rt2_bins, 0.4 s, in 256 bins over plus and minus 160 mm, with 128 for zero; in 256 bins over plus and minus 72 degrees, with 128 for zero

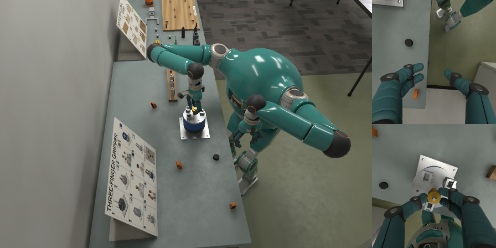R 375 -107 152, -2 0 -100, -28 -96 1, 21, tips 0 -21 145, 12 16 146, -12 18 146. L 358 198 172, 0 0 -100, -82 57 0, 40, tips 0 29 145, 12 -28 147, -12 -28 146. Base. Camera 1030 564 1153, -43 -48 -77, -75 66 0

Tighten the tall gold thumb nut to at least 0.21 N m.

0 128 128 128 128 127 62 248 128 135 125 128 123 126 128 123 126 128 128 128 128 128 128 174 128 128 128 128 128 128 128 128 128 128 128 128
